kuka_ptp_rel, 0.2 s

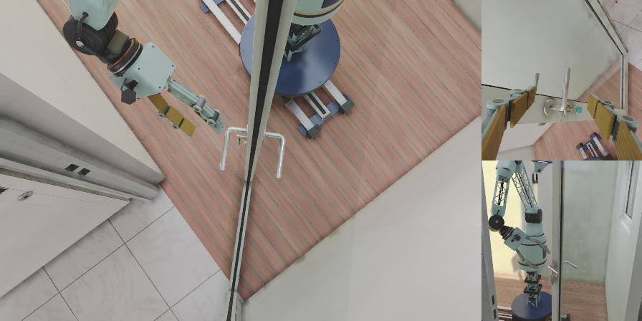R joints 89 39 111 -125 -61 -77, 290 -641 327, 71 22 -66, -50 -50 -71, 106. Torso joints 220. Camera 548 -710 1298, -13 10 -99, 60 80 0

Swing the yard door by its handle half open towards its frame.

PTP_REL {A1 1.65, A2 -2.08, A3 0.29, A4 -2.07, A5 -1.59, A6 1.19}
GRIP(138.9)
